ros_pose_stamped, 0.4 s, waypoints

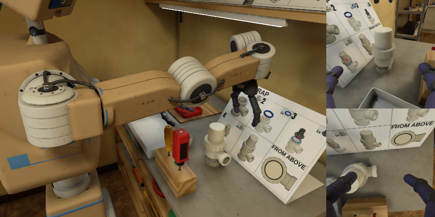R 570 -201 250, 17 -2 -98, -11 -99 0, 76, tips 0 -47 146, 0 46 146. L 466 35 151, 46 -85 -26, -88 -48 0, 125, tips 0 71 146, 0 -71 147. Base. Camera 63 -688 624, 36 81 -47, 91 -41 -1
right_pose: {position: {x: 0.5697, y: -0.2008, z: 0.2500}, orientation: {x: 0.995, y: -0.056, z: 0.087, w: 0.006}}
right_gripper: {position: 0.0765}
right_thumb: {thumb_x: 0.0000, thumb_y: -0.0468, thumb_z: 0.1459}
right_index: {index_x: 0.0000, index_y: 0.0462, index_z: 0.1465}
left_pose: {position: {x: 0.4656, y: 0.0354, z: 0.1506}, orientation: {x: 0.682, y: -0.406, z: 0.522, w: 0.312}}
left_gripper: {position: 0.1247}
left_thumb: {thumb_x: 0.0000, thumb_y: 0.0707, thumb_z: 0.1460}
left_index: {index_x: 0.0000, index_y: -0.0706, index_z: 0.1465}
base: {forward: 0.0000, left: 0.0000, turn_left: 0.000}

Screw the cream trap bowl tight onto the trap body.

finished: true
